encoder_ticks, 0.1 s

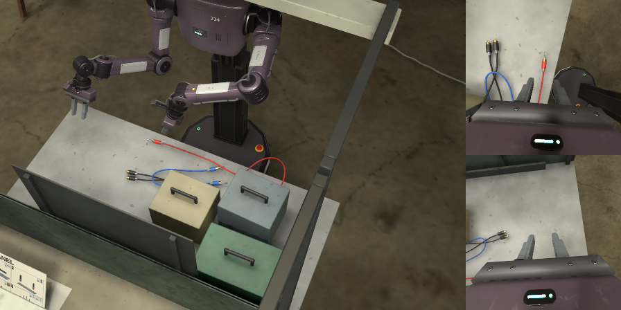R joints 17 -3 27 109 11 -96 -34, 545 -404 266, 50 -4 -86, -7 -100 1, 36. L joints 87 12 -112 97 -47 -5 87, 409 -94 154, 3 -36 -93, -100 -9 1, 39. Torso joints 872. Base. Camera 1553 636 2046, -50 -19 -85, -36 93 0
2247,2014,2358,3293,2169,960,1656,36,3037,2189,774,3152,1516,1992,3043,39,872,0,0,2048

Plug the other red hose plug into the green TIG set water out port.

2245,2012,2360,3292,2169,964,1654,36,2976,2151,747,3080,1568,1971,2993,39,874,0,0,2048
